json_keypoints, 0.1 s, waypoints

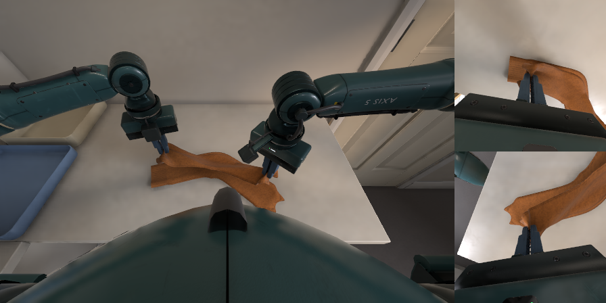R 330 -102 888, 0 0 -100, 66 75 0, 4. L 405 177 886, 0 0 -100, 27 -96 -1, 4. Base. Head 0 52. Camera 105 0 1251, 62 0 -78, 0 -100 0
{"right": {"points": [330.7, -102.5, 1008.4, 322.3, -111.4, 888.4, 338.1, -93.3, 888.4]}, "left": {"points": [405.1, 176.0, 1006.2, 408.0, 164.9, 886.1, 401.4, 188.3, 886.2]}, "base": [0.0, 0.0, 0.000], "head": [0.001, 0.900]}

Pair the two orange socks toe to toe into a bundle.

{"right": {"points": [316.1, -99.5, 980.5, 307.6, -109.2, 860.5, 324.9, -89.6, 860.5]}, "left": {"points": [390.4, 180.7, 978.8, 393.8, 168.2, 858.8, 387.0, 193.7, 858.9]}, "base": [-0.6, -0.1, 0.000], "head": [0.003, 0.898]}
